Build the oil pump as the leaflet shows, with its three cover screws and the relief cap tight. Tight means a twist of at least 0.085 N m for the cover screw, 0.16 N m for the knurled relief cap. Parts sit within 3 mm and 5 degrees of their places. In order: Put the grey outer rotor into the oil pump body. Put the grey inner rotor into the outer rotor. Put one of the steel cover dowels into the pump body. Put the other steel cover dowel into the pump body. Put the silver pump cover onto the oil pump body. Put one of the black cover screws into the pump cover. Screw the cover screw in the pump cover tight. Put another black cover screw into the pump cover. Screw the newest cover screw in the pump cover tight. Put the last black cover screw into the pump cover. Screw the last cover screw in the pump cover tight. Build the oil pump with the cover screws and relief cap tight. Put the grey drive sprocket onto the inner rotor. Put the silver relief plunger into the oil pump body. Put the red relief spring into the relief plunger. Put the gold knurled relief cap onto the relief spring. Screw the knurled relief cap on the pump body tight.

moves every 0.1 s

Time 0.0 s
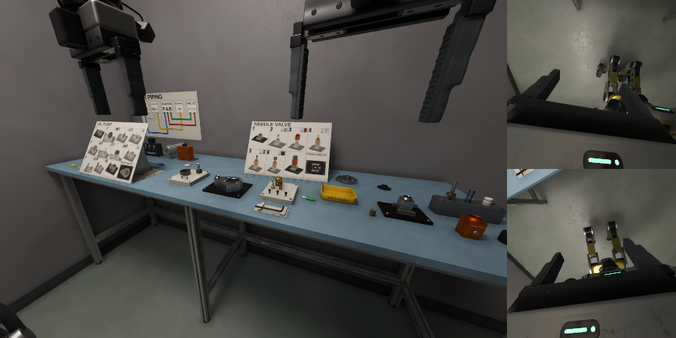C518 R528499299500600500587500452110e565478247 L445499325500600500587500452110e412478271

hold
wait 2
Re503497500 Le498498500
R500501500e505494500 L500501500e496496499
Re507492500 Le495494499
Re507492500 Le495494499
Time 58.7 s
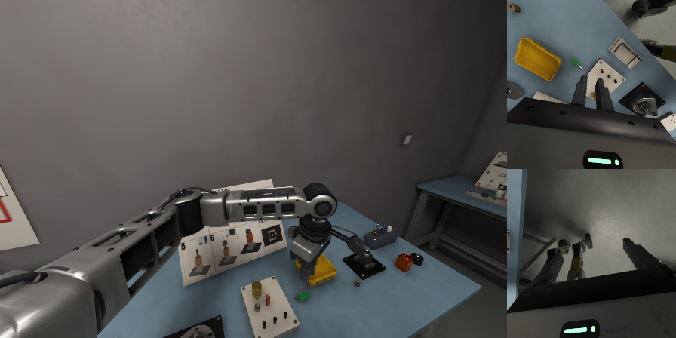C518 R603587254500600500587500451110e624546186 L535597331500600500429500429017e464549330

B503499488
B503499489
B502500491
B502501493
B501500494
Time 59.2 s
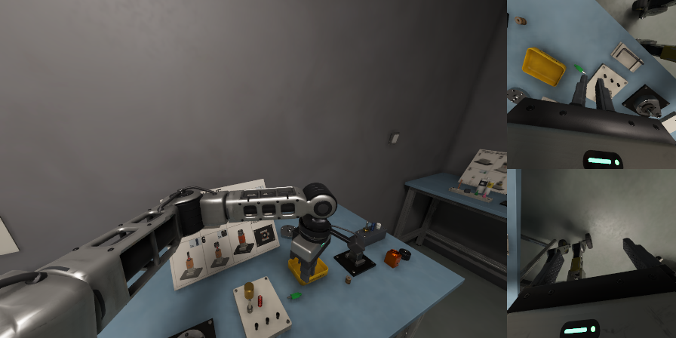C518 R603587255500600500587500451110e624546187 L535597331500600500429500429017e463549330

B501500495
B501500497
hold
hold
hold
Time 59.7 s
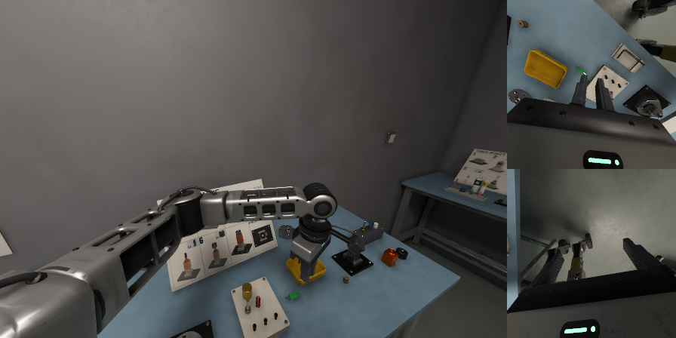C518 R603587254500600500587500451110e624546187 L535597331500600500429500429017e463549330

hold
hold
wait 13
L500498500
L500490500
L500480500
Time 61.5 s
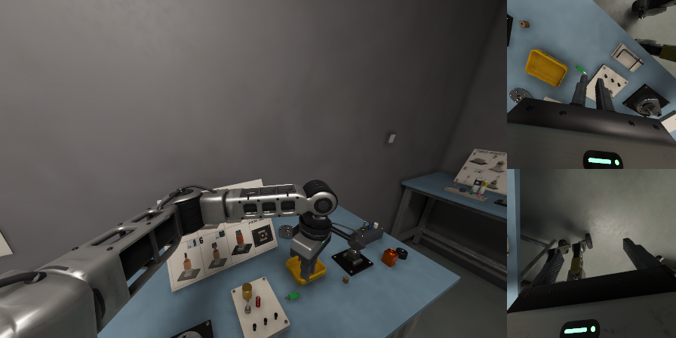C518 R603587254500600500587500451110e624546187 L535594331500600500429500429017e463549330

L500467500
L500457501
L501451501e504466502
L501450504e502458500
L501453514500501500500e502458498
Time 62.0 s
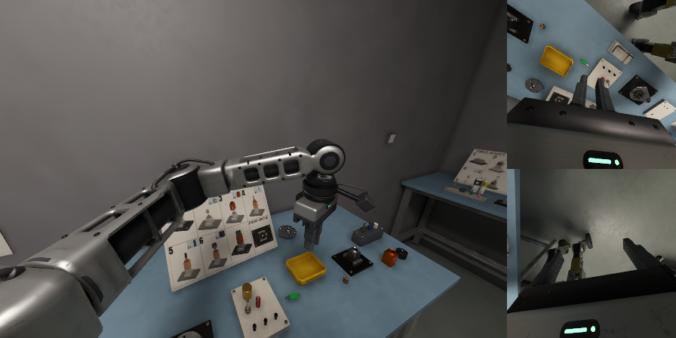C518 R603588255500600500587500451110e624546187 L535571333500600500429500429017e465535331

L500460526500501500539e503463496
L500474540500502500500e505473495
L500487548500502500500
L501496552500502500500
L501500551500503500500
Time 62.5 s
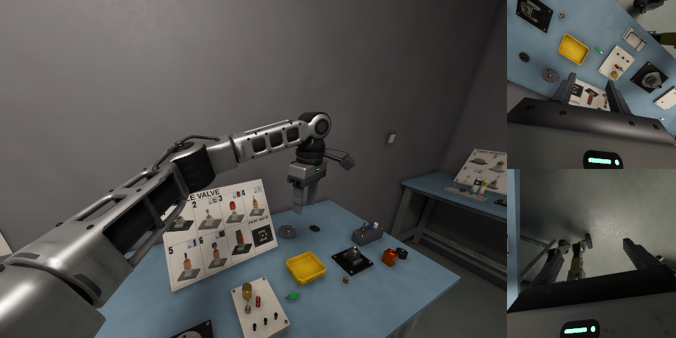C518 R603587254500600500587500451110e624546187 L535560356500600499427499432056e470523328

L501501544
L501501538501502500500
L501501534
L501501529501501500500
L500501520
